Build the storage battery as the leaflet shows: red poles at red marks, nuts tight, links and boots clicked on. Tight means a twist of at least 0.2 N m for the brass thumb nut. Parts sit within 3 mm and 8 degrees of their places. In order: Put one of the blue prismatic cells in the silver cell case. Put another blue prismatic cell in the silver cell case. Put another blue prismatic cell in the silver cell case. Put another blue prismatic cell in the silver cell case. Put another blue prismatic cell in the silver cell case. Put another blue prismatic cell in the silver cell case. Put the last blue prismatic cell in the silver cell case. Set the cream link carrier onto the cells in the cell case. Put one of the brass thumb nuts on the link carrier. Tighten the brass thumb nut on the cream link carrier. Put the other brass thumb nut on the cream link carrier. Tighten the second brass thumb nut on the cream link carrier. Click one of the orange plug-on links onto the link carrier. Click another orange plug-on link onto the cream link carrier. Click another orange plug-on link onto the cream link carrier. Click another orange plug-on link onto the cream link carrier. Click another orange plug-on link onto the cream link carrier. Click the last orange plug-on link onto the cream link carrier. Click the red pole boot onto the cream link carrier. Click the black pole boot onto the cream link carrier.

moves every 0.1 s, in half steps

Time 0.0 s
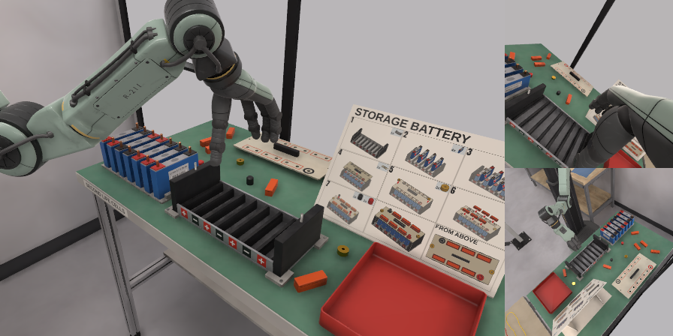C530 R495574400500600500558499582115t519487648i527625649m505626650r484626645e408561376

hold
Rt500498500i500503499m500501500
Rt500490496i500512494m500507496r500503498
Rt499481490i500520488m500512492r500512493
Rt502475483i500524482m500521485r500522485
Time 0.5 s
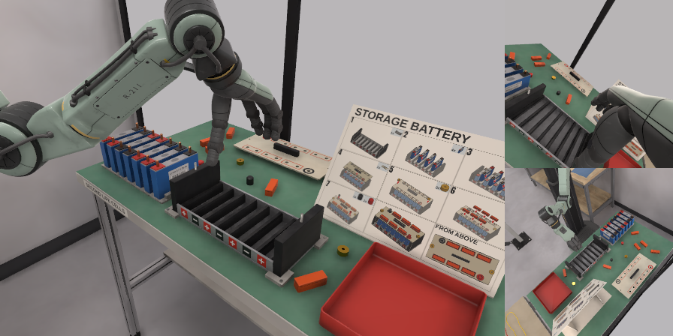C530 R495574400500600500558499582115t519472641i527640642m505635644r484634641e408561376

Rt501480483i500519482m500519484r500523483
Rt501488489i500511488r500513488
Rt498495495m500509492r500508492
Rt499498498r500505495
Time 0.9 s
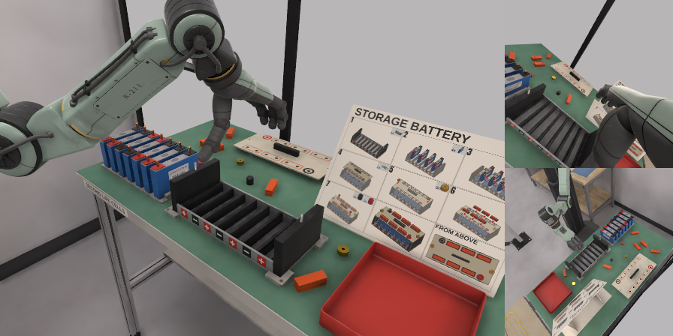C530 R495574400500600500558499582115t520456627i527655626m505654628r484654625e408561376

hold
R491500509t500500499
R479500521499500497500i500499501
R459500543496500494500t500501501r500499501
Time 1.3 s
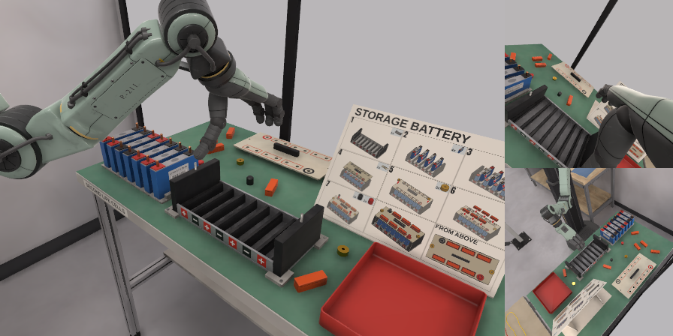C530 R492574403502600500558499581115t519456626i527655627m505655627r484656622e406563377

R437498566493502492500t500504503i500497502m500499501r500498502
R421500582492502490500t500501500i500499500m501500500
R415500589492500490500t500504503i500497502m500498501r500498502
R414502588492500490500t500501501i500500501m500498502
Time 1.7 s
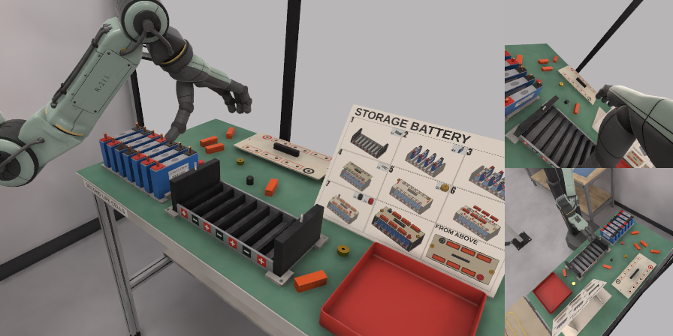C530 R475573422510599493559499581115t519459628i527652629m505654628r484654625e394573387

R415502589492502490500t500502502i500500501m500499501r500498502
R415502591493502490500t500507505i500497502m500498501
R414500592493500490500t500502501i500498502m500498503
R415498591491500491500t500502501m500499501r500499501
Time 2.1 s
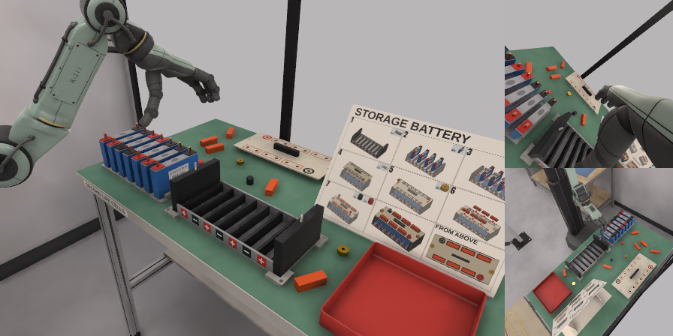C530 R459574439518598488560499580115t519464631i527650630m505652630r484652626e380581398

R415498589491502491500t500505503i500497502m500498501r500499501
R418500588492502490500t500500501i500498502m500497503r500498502
R419502586493500490500t500501500m500499501
R418504588493500490500t500498500i500499501m500499501r500498502
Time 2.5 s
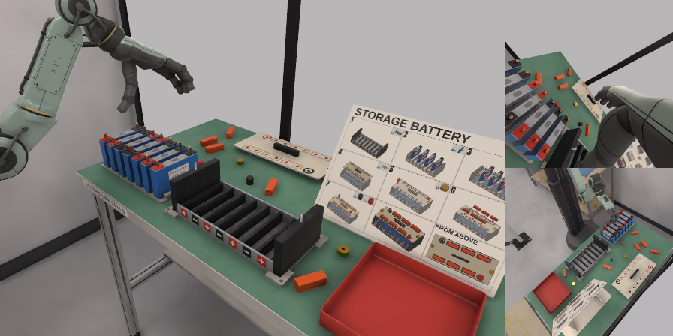C530 R438574461526595481561499579115t519465632i527649632m505650632r484650628e368584409

R416508587492500490500t501500500i500499500
R417512585492500490500t500498500i500500501
R418520588492502490500t500500502i500501500r500499501
R420530589493502492500t500505504i500497502m500499501r500498502
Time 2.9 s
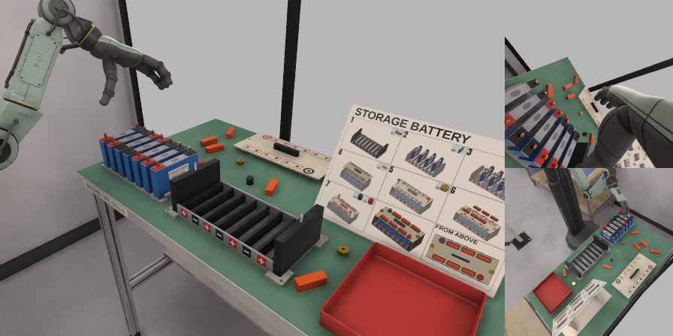C530 R420577481534590474563499578115t520464634i527648633m505649632r484649630e356585417

R421544585493500492500t500499500i500498501m500500501r500499501
R429560573493500490500t500501501i500498502m500497503r500498501
R445580554497500492500t500501501i500498501m500499500r500499501
R464584534497498497500t500499499i500500501m500499500
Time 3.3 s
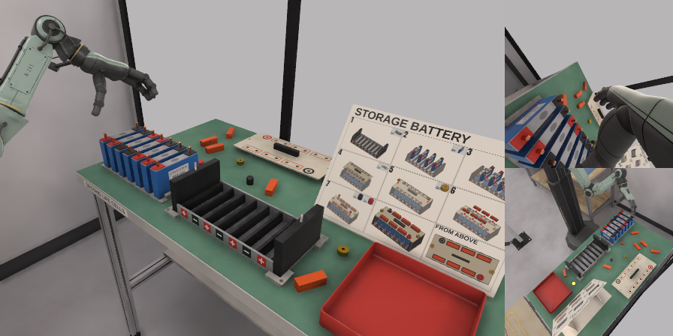C530 R406592495539587469563500577115t520467636i527645635m505648634r484647631e345586419

R484566515t500501500i500499500m500500501
R497540503502500501500t500506504i500495503m500497502
R500518500t500500501i501500500m500499501
Rt500501500i500499500m500499500
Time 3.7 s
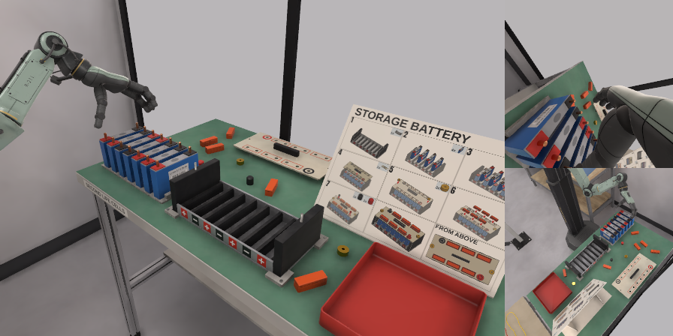C530 R405599497539587469563500578115t520468637i527644636m505646635r484647632e343588416

Rt500496497i500503498m500500501
R501500498t500498499i500502499
hold
hold
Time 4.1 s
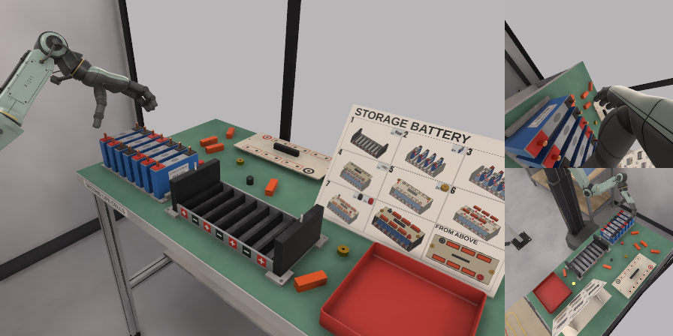C530 R405599497539587469563499578115t520466636i527646635m505646636r484647632e343588416

hold
hold
R501512498
R501524498
R500538496
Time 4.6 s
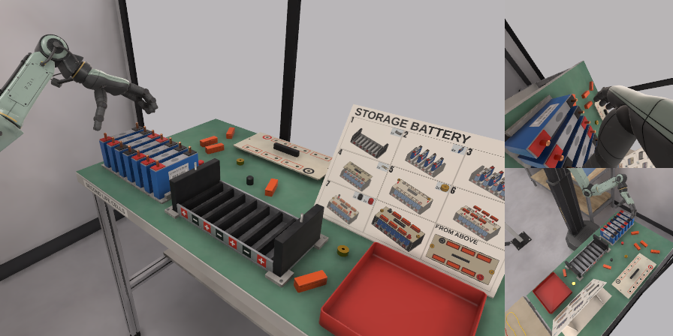C530 R405602496539587469563500578115t520466636i527646635m505646636r484647632e343588415

R500546496500498500500
R499542497
R501530498
R501514498
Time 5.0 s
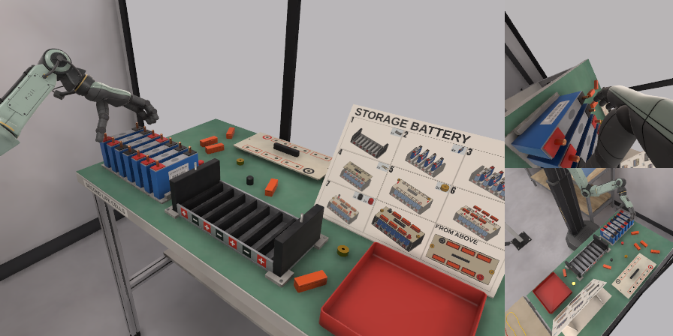C530 R405611496539587469562500578115t520466636i527646635m505646636r484647632e342590411

hold
R500500500
hold
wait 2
R499498502
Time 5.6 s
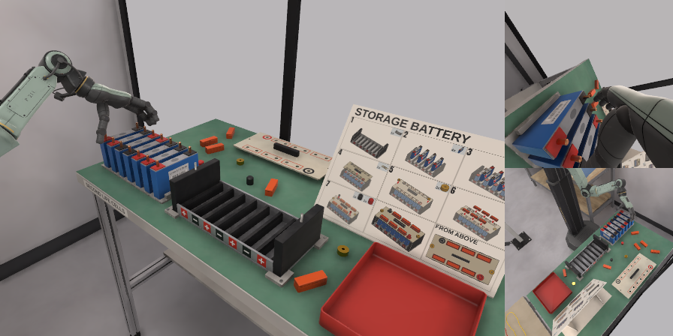C530 R405611496539587469562500578115t520466636i527646635m505646636r484647632e341590411

hold
hold
hold
R500516500
R502532501
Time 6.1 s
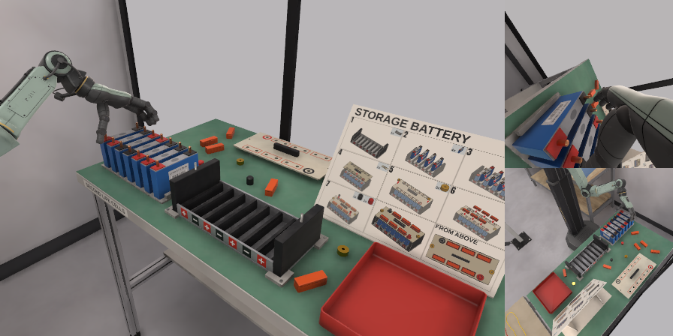C530 R405612496539587469562500578115t520466636i527646635m505646636r484647632e341590410

R502536501501500498500
R500532500
R498520499
hold
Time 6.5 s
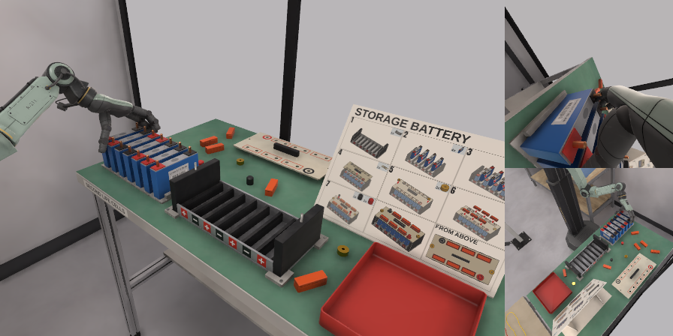C530 R406619496540586469562499578115t520466636i527646635m505646636r484647632e341591409

R500500500
Rt500502501i500498502m500498502r500498502
Rt500506502i500495504m500494504r500494505
Rt500509505i500492506m500491506r500491507
Rt500499500i500500499m500490507r500489507
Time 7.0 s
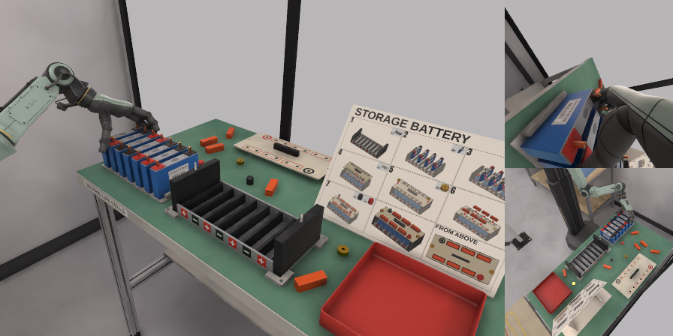C530 R405619496540586470562499578115t519467636i527643637m505642639r484643635e341591408

Rt501503501i500496501m500499499r500497502
Rt502514507i500490504m500496499
Rt501528511i499483507m500492500r500502499
Rt501529511i500482507m500490502
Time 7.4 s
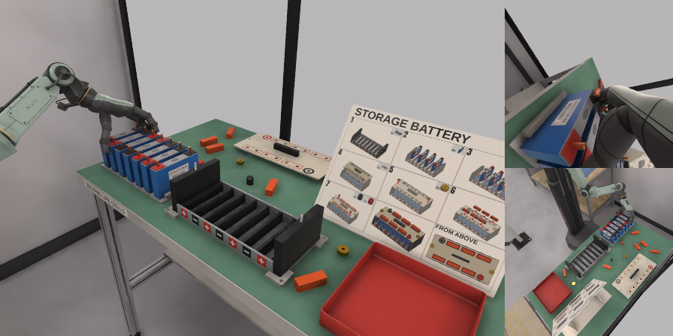C530 R406619496540587470562499578115t519474640i527640639m505640640r484638639e341591409

Rt502529509i500477508m500486504r500499500
Rt502531508m500485505r500496503
hold
Rt501529507i499476508r500497502
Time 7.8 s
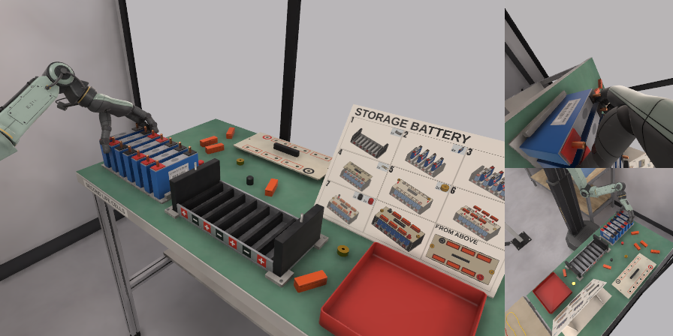C530 R406619496540587470562499578115t520477642i527640639m505640641r484635641e341591409

Rm500484504r500493502
R500502500
R499498497
R499490497
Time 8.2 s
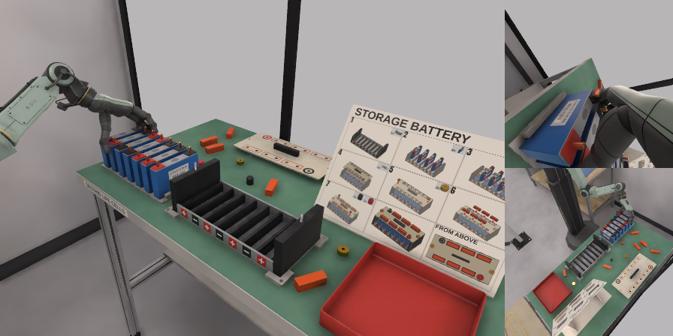C530 R406618496540587470562498578115t522477641i527639640m504639642r484631642e341591408

R499480497t498528507m501485503r500497501
R500460500t496529507r500501500
R499442502t495529507i499478507m501487502r500501500
R499430502
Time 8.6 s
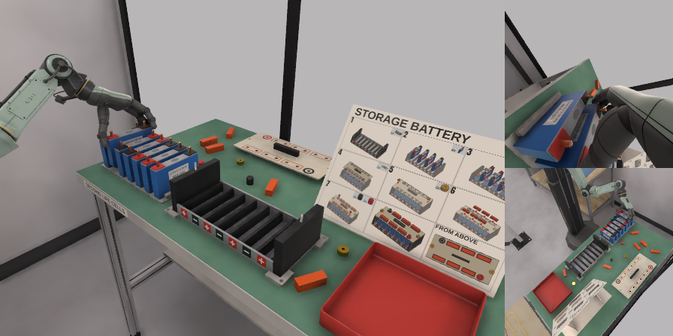C530 R406611496540587470562499578115t521477641i528638641m505638643r484630643e341590410

R499434502
R499446502r500501499
R498460499
R498476499r500499500
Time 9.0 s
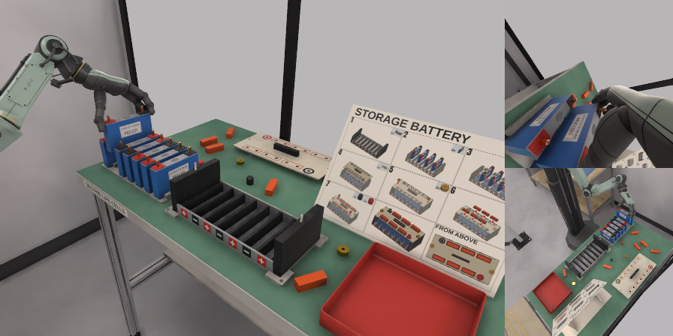C530 R406600496540587470562499578115t521477641i528638641m506638642r484631642e343589415

hold
hold
Rt497528507r500498501
R500492500
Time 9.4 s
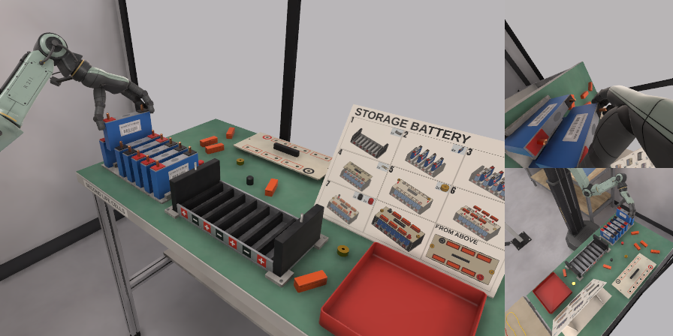C530 R406600496540586469562499578115t521477641i528638641m506638643r484628643e343588415

R500478500
R502458496r500503499
R514434484
R534420469
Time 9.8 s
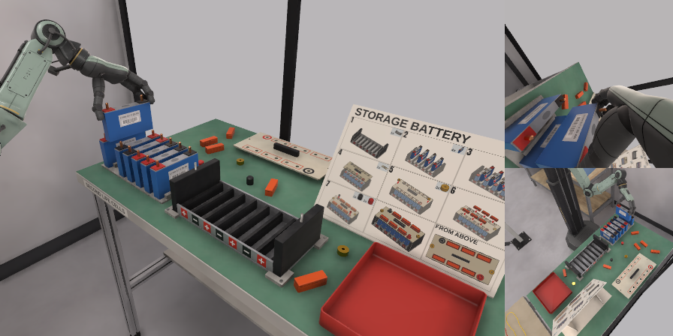C530 R407592495540586470562499578115t521476641i528638641m506638643r484630642e344587418

R564442448r500499500
R588476428501500498500
R599494418r500497501
R597496417503500499500
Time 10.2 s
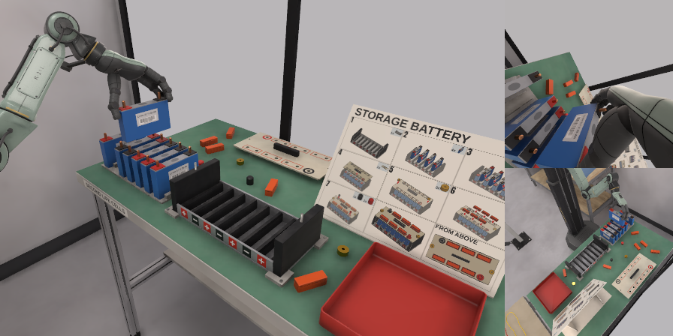C530 R428585478540587471562498579115t521476641i528638641m506638643r484628643e351587414

R595494418
R594492420502500496500r500502500
R594494420
R593496417501498498500t497528507r500503499
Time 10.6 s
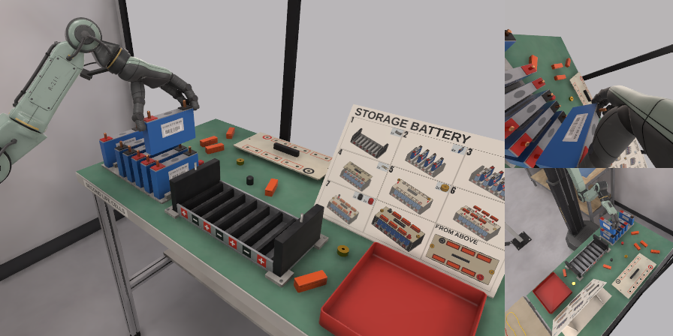C530 R446584462541587472561497579115t520477641i528638641m506638643r484629643e359588406

R595494418m501486503r500504498
R595494418502500496500r500502499
R594494420r500497501
R592496419501500498500
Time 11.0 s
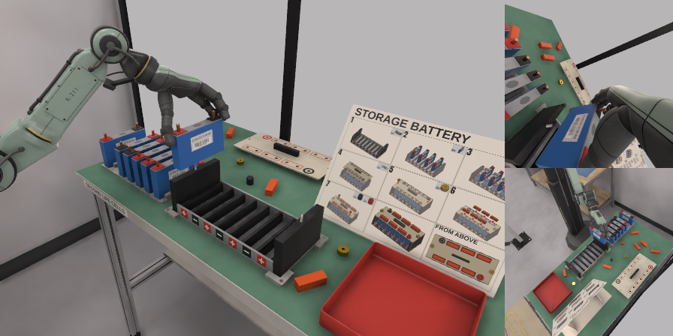C530 R470585441542587473561495579115t521476641i529638641m506638643r484630643e368586399

R594494420502500496500
R594496420r500501500
R595494418502500496500
R594494420503498497500i497479506r500503499
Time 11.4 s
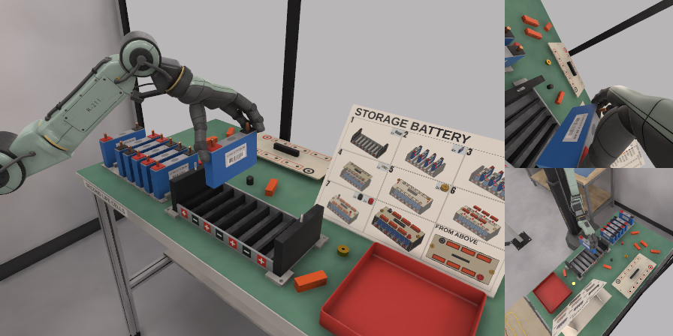C530 R489585425543587474560494580115t520476641i529638641m506638643r484630643e380582393

R593494422
R592498423
R589518426t498527507r500499500
R581542434502498496500
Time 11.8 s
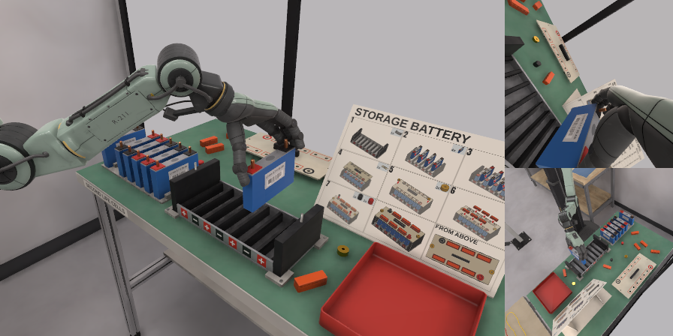C530 R510587407543587476560493580115t520476641i528638641m506638643r484632642e393574386

R559570452r500498501
R535586472r500497501
R512574488t499527507r500499500
R500546500r500502499
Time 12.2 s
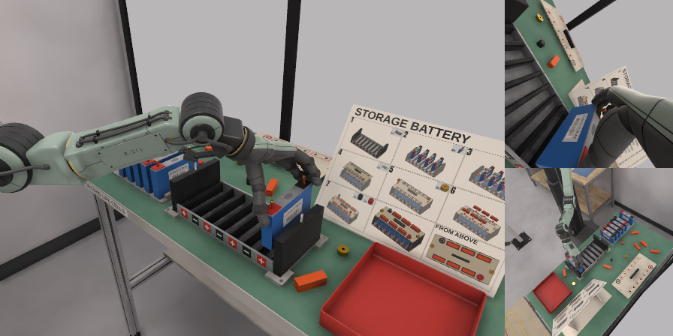C530 R520606398544587477559492580115t521476641i528638641m506638643r484629643e396572381

R496518505r500502500
Rr500499501
hold
Rt496527506r500502499
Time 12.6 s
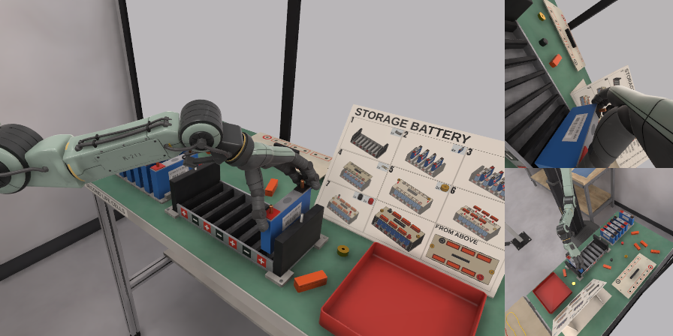C530 R520607398544586477559492580115t522476641i528638641m506638643r484629643e395573382

hold
hold
R497494503m501485502r500499500
R497492503r500497501
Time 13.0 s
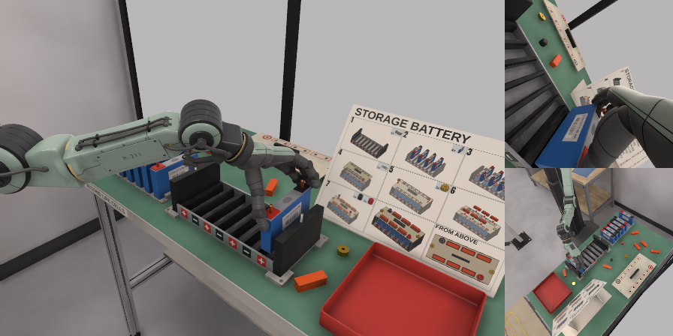C530 R520607399544586477559491580115t521477641i528638641m506638643r484632642e395573382

hold
R497494501
Rr500501500
hold
R496498500503500499500
R494506499503502497500m501485503r500502499
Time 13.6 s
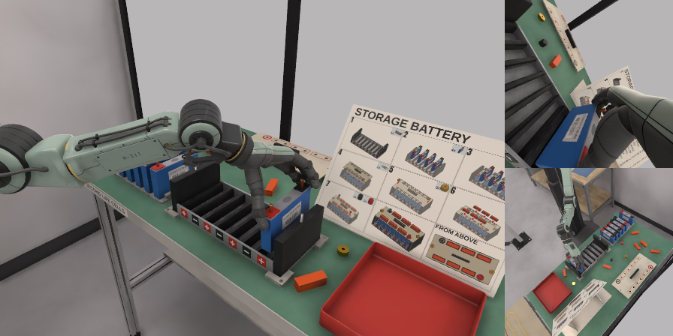C530 R520607399545587477559491580115t521477641i528638641m506638643r484630643e394573382

R494510499503502499500
R496510500
R496508498r500498501
R494512499t501532506i500488504m500490503r500495502
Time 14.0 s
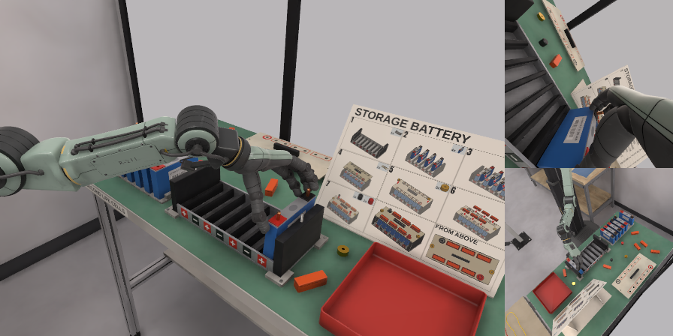C530 R519609398545586478560489580115t518483643i526620647m506633644r484632642e393574381

R496516498t503533506i501487506m499479506
R500522500499500502500t503527506i500491506
R502532505496500505500t501522505i499498503m502481506
R507540510491500509500t501521504i498503500
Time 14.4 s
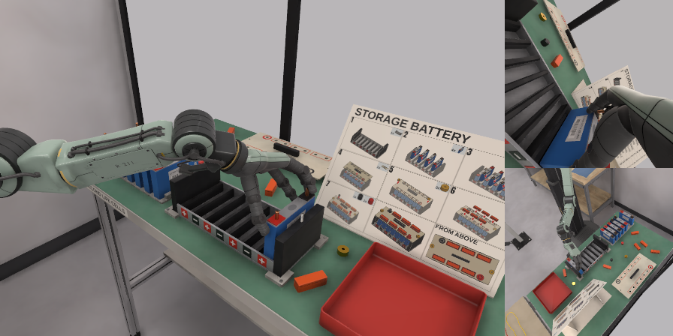C530 R518610398547586478559488580115t520486646i528611653m501635646r483628644e392575381

R508550510491500511500t500524504i499499500m504482505
R507560510490502513500t500522504i498498500
R504562506t500521504i498499500m507481505
R503556503491500516500t501519503i497503499m509480505r502493502
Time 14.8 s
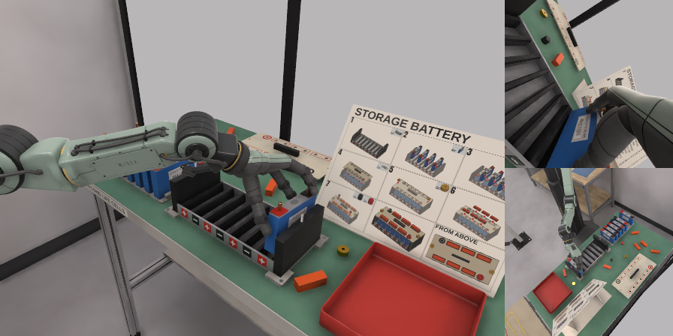C530 R520611399547585477559489580115t518486646i530610653m495639645r482627644e393574382

Rt501518504i497504499
Rt502517504i497505499m510480506
Rt502516503
Rt502516503m510481506r501499500
